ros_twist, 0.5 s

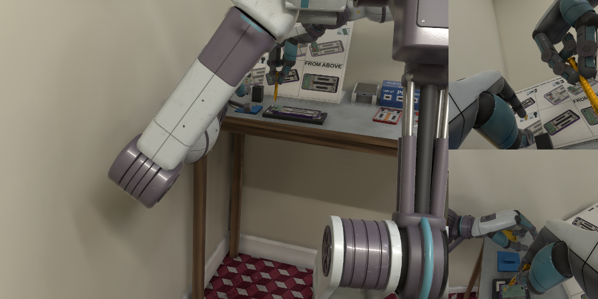R 590 254 941, -1 12 -99, 62 78 9, 0, tips 21 50 153, 25 67 154, 9 56 79. L 674 355 903, 88 -31 -36, -41 -10 -91, 12, tips 22 -35 154, 23 -82 155, 9 -54 92. Base. Camera -817 214 1254, 92 13 -37, 15 -99 3

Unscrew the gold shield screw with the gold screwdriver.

right_twist: {linear: {x: -0.001, y: 0.001, z: 0.010}, angular: {x: 0.00, y: 0.00, z: -0.16}}
right_gripper: {position: 0.000}
right_thumb: {thumb_x: 0.000, thumb_y: 0.000, thumb_z: 0.000}
right_index: {index_x: 0.000, index_y: 0.000, index_z: 0.000}
right_middle: {middle_x: 0.000, middle_y: 0.000, middle_z: 0.000}
left_twist: {linear: {x: 0.000, y: 0.000, z: 0.000}, angular: {x: 0.00, y: 0.00, z: 0.00}}
left_gripper: {position: 0.013}
left_thumb: {thumb_x: 0.000, thumb_y: 0.000, thumb_z: 0.000}
left_index: {index_x: 0.000, index_y: 0.000, index_z: 0.000}
left_middle: {middle_x: 0.000, middle_y: 0.000, middle_z: 0.000}
cmd_vel: {linear: {x: 0.000, y: 0.000}, angular: {z: 0.000}}
